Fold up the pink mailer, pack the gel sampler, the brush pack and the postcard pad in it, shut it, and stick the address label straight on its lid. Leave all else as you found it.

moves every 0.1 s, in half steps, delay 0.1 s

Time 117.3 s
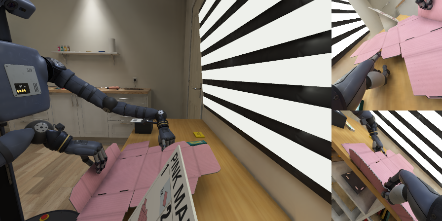C513 R441580377527596509591472531000t516538624i521553626m505548625r488546620l472549609e370556293 L501595430507597475474526593000t533423595i537355595m505460564r490462559l478462557e418541475

Li486508508
Rt495518492 Li487502501
R500500500500500500500t497509497i499494498m500499499 Li491493491
Rt500499500i500501500m500501500 Li498491490
Rt500498500i500502500m500502500r500502500l500502500 Li509490489
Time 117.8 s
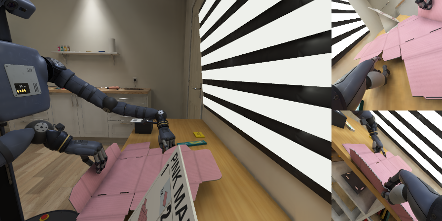C513 R441580377527596509591472531000t516537624i521554626m505549624r488546620l472549609e370556294 L501595430507597475474526593000t533423595i516361601m505460564r490462559l478462557e418541475

Rt500498500i500503500m500503500r500504500l500504500 Li514489486
Rt499497500i500504500m500504500r500505500l500505500 Li514492489
Rt499492500i500509500m500512501r500509500l499513500 Li514498495
Rt499484500i500517500m500520501r500519501l500522500 Li503505506
Rt499478499i500521499m500521500r500529501l499523501 Li495506510
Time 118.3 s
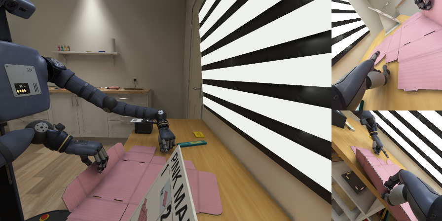C513 R441580377527596509591472531009t516533625i521559626m505554625r488551620l472555609e370556294 L501595430507597475474526593003t533423595i533349586m505460564r490462559l478462557e418541475

Rt500475499i500525499m500528500r500531501l500527500 Li491505508
Rt500473500i500525500m499528500r500531500l499523498
Rt500479500i500526499m499526501r500528500l501520495 Li498501501
Rt500483499i500518499m499520500l502513494 Li500497496
hold
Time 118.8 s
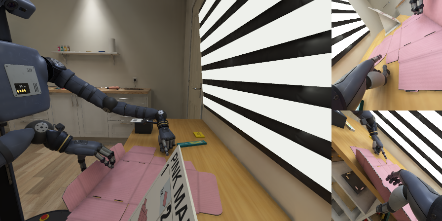C513 R441580377527596509591472531084t515496625i521597626m504595626r488596622l471593608e370556293 L501595430507597475474526593000t533423595i527358599m505460564r490462559l478462557e418541475

Rr500504500l500507496 Li500496495
Rr500502500
Rl498506497
Li500500499
Rl499504498
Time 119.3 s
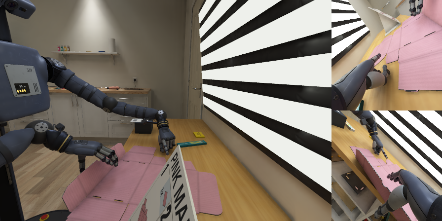C513 R441580377527596509591472531096t515488623i521604625m504606626r488607622l473601604e370556293 L501595430507597475474526593001t533423595i527354595m505460564r490462559l478462557e418541475

R500498502500504500500
R502498504500510500500 Li500497497
R505496508500514502500
R507498510498516506500 Li500498497
R509498511497516512500 Li500502502
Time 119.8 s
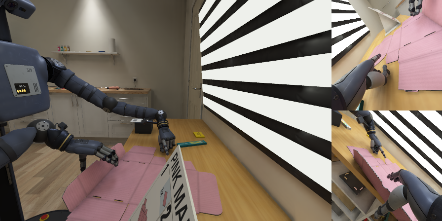C513 R441580378526596507593473524096t515488623i521604625m504606626r488607622l472604602e371560299 L501595430507597475474526593001t533423595i527354595m505460564r490462559l478462557e418541475

R511500513495516516500
R513502513493514519500
R511504515493514519500
R511506515495514516500
R511508513495514516500
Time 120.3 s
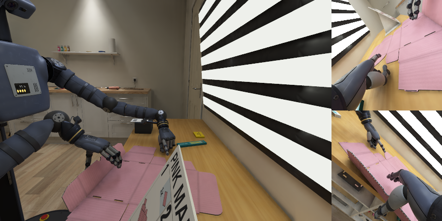C513 R444581381511599500599489511096t515488623i521604625m504606626r488607622l472604602e380565312 L501595430507597475474526593000t533423595i527357597m505460564r490462559l478462557e418541475

R511510511495512516500
R509512513497510514500
R507508510497508508500
hold
R500500500500500500500
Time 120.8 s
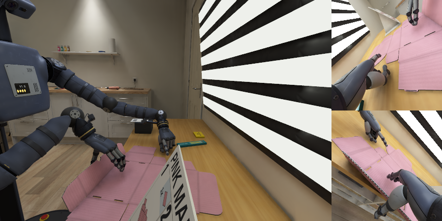C513 R446583384500600497600500502096t515488623i521604625m504606626r488607622l472604602e384566320 L501595430507597475474526593000t533423595i527357597m505460564r490462559l478462557e418541475

hold
hold
R496492500 L499492514504502502500
R492480499502500500500 L499482536512504503500
R492466499504502500500 L496476554518506505500
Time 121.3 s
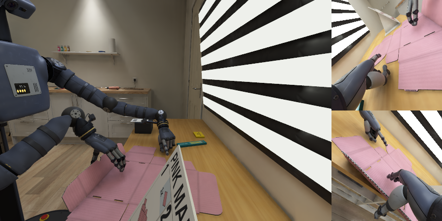C513 R445583384500600496600500502096t515488623i521604625m504606626r488607622l472604602e384566320 L501594431506597476475525594000t533423595i527357597m505460564r490462559l478462557e418540476

R494460496506502500500 L493476565523506506500
R498458496 L487482567525506506500
R502460494 L483490569525508506500
R508462493e526488504 L479496564523508506500
R512468493 L476498554520508505500
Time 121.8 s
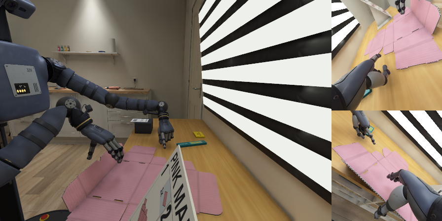C513 R444573383500600500600500501096t515488623i521604625m504606626r488607622l472604602e387565321 L498589449501600496480504598000t533423595i527357597m505460564r490462559l478462557e419535484

R510478495 L481498536514506503500
R504490498 L489498517
hold
hold
R504500500t500501500i500499500m500499499r500499500l500499500
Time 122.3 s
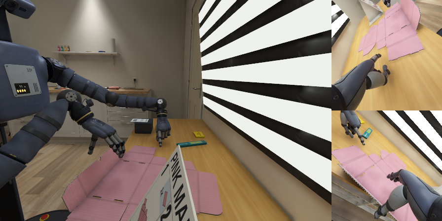C513 R446568382500600500600500501096t515488623i521604625m504606626r488607622l472604602e391563322 L494589457499600507484493598000t533423595i527357597m505460564r490462559l478462557e417535489

R524500498t500509502i500491501m500491500r500491500l500493504 L500504498
R544504497498502500500t500512501i500489500m500488500r500488500l500492504 L498506500502500502500
R550518498t500515501m500488500r500489500 L496508500504500502500
R544532501496500500500t500512500i500497498m500488500r500489500l500492503 L496508502
R526550500t500511500i500493499m500488500r500489500l500493503 L494508502502502500500
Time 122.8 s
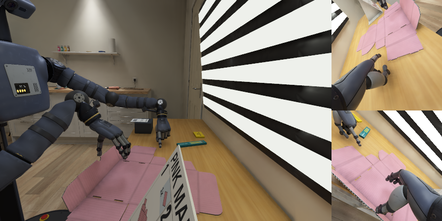C513 R455570381499600498600501500075t516502625i521591626m504593625r488594622l472596606e394562323 L494590457498600508484492598000t533423595i527357597m505460564r490462559l478462557e417535489

R512562501t500512500i500488500m500488500r500489500l500488502 L494508502502502500500
R502562500t500510500i500488500m500489500r500489500 L494508500
R500550500t500503500i500495500m500495500r500495500l500495500e483506489 L496506500502500500500
R500530500t500502500i500496500m500496500r500495500l500495500
Rm500499500l500496500
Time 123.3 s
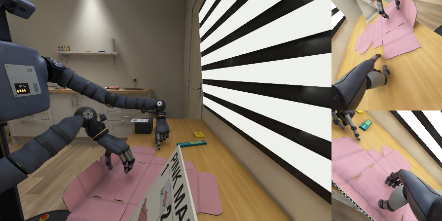C513 R458584382499600497600501500049t515515625i521579625m504578625r488580622l472583609e389564321 L492592458498600510485490598000t533423595i527357597m505460564r490462559l478462557e416536489

R500500500t501516498i500491499m500495499 L500500500
Rt500504500i500497500m500498500
R498500500498500500500t499499500i500501500m500501500
R498504500m500502500 L492500501
R498508500i500502500 L484500503502502500500
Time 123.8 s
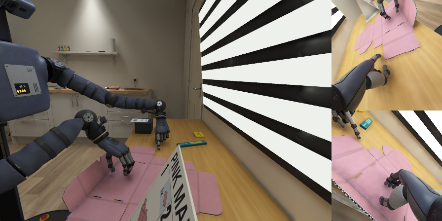C513 R457585382500600497600501500039t516521624i521574625m504575625r488577622l473579609e389564321 L492592458498599510485490598000t533423595i527357597m505460564r490462559l478462557e416536489

R494506500 L478500508
R492502501500498500500 L476500506
R492502501 L472500506
R490502501 L470500506
R488500501500498500500 L470500506
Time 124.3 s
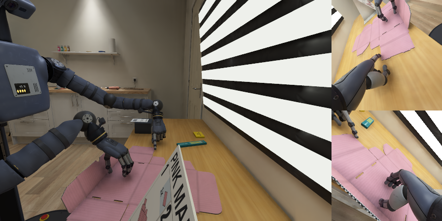C513 R456587382500600496600501501044t515517624i521577625m504577625r488577622l473579609e388565320 L486592460499599511486489598000t533423595i527357597m505460564r490462559l478462557e410539496

R488500501 L468500506
R488500499 L468500504e474504528
R486500499500498500500 L468500504
R484500499 L470500504
R484500499 L472500504
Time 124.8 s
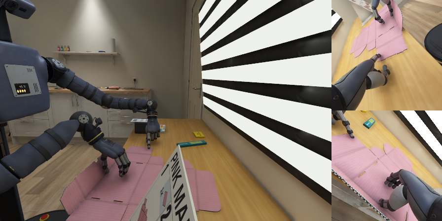C513 R453587382500600496600500503044t515517624i521577625m504577625r488577622l473579609e385565319 L478592461498599511486489598000t533423595i527356597m505460564r490462559l478462557e403541502

R486500499 L472500504
R486500499498498500500 L474500502
R486500499 L476502502
R488500501 L480500501
R492500501 L488500501
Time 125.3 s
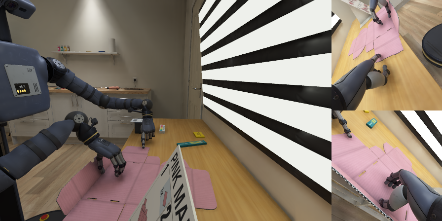C513 R449587382500600496600500504044t515517624i521577625m504577625r488577622l473579609e384565318 L472592462499599511486489598000t533423595i527356597m505460564r490462559l478462557e398542506

hold
R500500500
hold
hold
R500504500
R500510500
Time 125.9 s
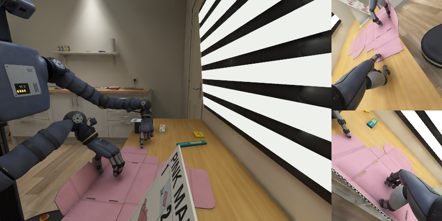C513 R448586382500600496600501504044t515517624i521577625m504577625r488577622l473579609e383566318 L470592462498599511486489598000t533423595i527356597m505460564r490462559l478462557e397542507

R500516500
R500516500
R498518498t501500500
hold
R498516498
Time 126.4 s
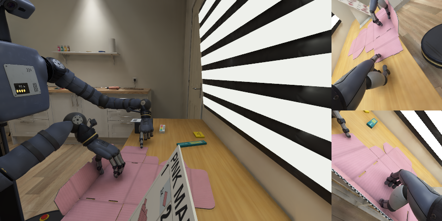C513 R448588382500600496600500504044t514517624i521576625m504577625r488577622l473579609e383566318 L470592462498599511486489598000t533423595i527357597m505460564r490462559l478462557e397542507

R498514498i501501500
hold
Ri501501501
hold
Ri500501501
Ri500502501
R498514500 L508494499498498500500
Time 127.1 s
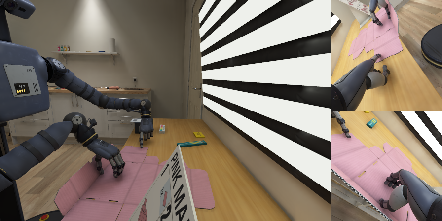C513 R448587382501600496600499504044t515517624i521576625m504577625r488577622l473579609e383566318 L470592462498599511486489598000t533423595i527357597m505460564r490462559l478462557e397542507

L520480497496496500500
L536476493494492500500
Rt502500500i501503500 L551488488494490500500
L565500483496488498500
L573502479496488498500
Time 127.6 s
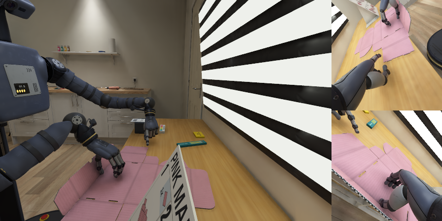C513 R448587382501600496600499504044t515517624i521576625m504577625r488577622l473579609e383566318 L478589460498600506480493598000t533423595i527357597m505460564r490462559l478462557e402541504

Rt502499501 L572502475496488498500
L566506469496488498500
L558512464496488498500
L551518460496490496500
L543522457496492496500
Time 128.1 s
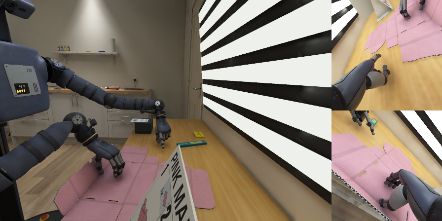C513 R448587382500600496600500504044t515517625i521576625m504577625r488577622l473579609e383566318 L497591450498600501468498595000t533423595i527357597m505460564r490462559l478462557e416538487

L535524457498494498500
L524520468500496498500
L511510485500498498500
hold
Ri500503500
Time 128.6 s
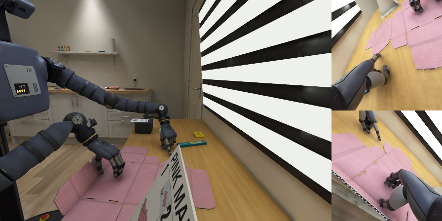C513 R448587382500600496600500504044t515517625i521576625m504577625r488577622l473579609e383566318 L502595443500600500465500594000t533423595i527357597m505460564r490462559l478462557e420536479

hold
Ri500503501
Rt502498500i500503501
R498514500500500500500 L504502500
hold
hold
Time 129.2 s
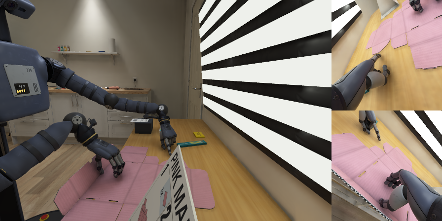C513 R448587382501600496600500504044t515517624i521576625m504577625r488577622l473579609e383566318 L502595443500600500465500594000t533423595i527357597m505460564r490462559l478462557e420536479

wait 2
R498514500500500498500
R498512500499500492500t502498500i500504500
R496512498499500488500
R496514498499500486500i500503500
R494514498499500484500
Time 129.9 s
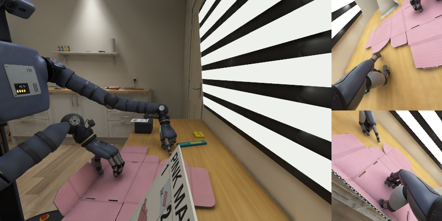C513 R448587382507600497600493504045t515517624i521578625m504577625r488577622l473579609e380566316 L502595443500600500465500594000t533423595i527357597m505460564r490462559l478462557e420536479

R496514498499500484500
R496514500499500484500i500501500
R496516500499500484500t502500501
R498516498499500486500t501506500i500497500m500499500
R498516498499500488500t501512499i500494500m500497500
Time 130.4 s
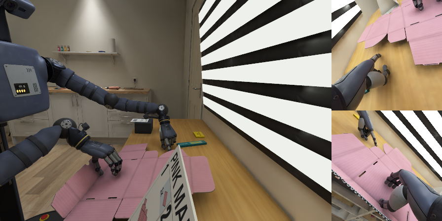C513 R447587382520598497598480505045t515517624i521578625m504577625r488577622l473579609e376567314 L502595443500600500465500594000t533423595i527357597m505460564r490462559l478462557e420536479

Rt501514498i500492499
R504514498
R506514498t502508499i500496499
Rt501502500i500500501m500501500
Rt501500500i500501500
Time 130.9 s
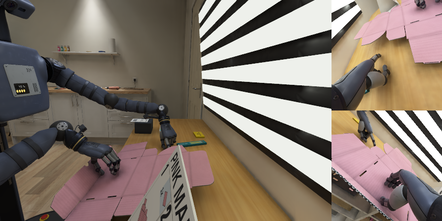C513 R447587382525597497597475505035t514523623i521572625m504574625r488577622l473579609e374567313 L502595443500600500465500594000t533423595i527357597m505460564r490462559l478462557e420536479

Rt501498500i500502500m500502500
Rt501497501i500503500 L502502498
R504512498 L501502484496500500500
Rt501497501 L498502468492502499500
Ri500503501 L497502454486504495500
